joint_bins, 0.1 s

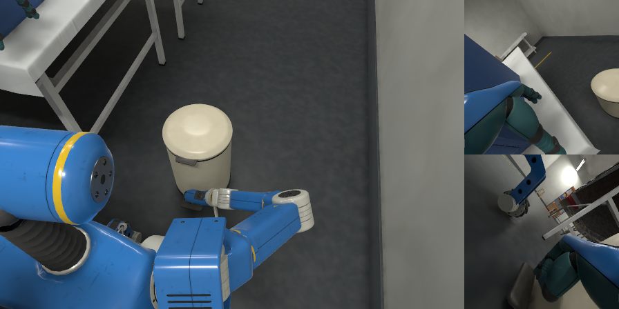R joints 52 43 -103 87 -159 -12 -160, 438 -36 88, 19 28 -94, 0 96 29, 0, tips 21 44 80, 18 46 124, 6 44 74. L joints -8 128 51 96 117 -86 32, 441 298 805, 0 0 -100, -100 0 0, 96, tips 15 12 123, 21 -106 124, 4 -106 125. Torso joints 41. Base. Camera -25 -290 1220, 54 11 -84, 24 -97 3

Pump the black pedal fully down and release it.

130 126 126 126 128 129 129 0 128 128 128 128 128 128 128 128 128 128 128 128 128 128 128 128 255 128 128 128 128 128 128 128 128 128 128 128 128 128
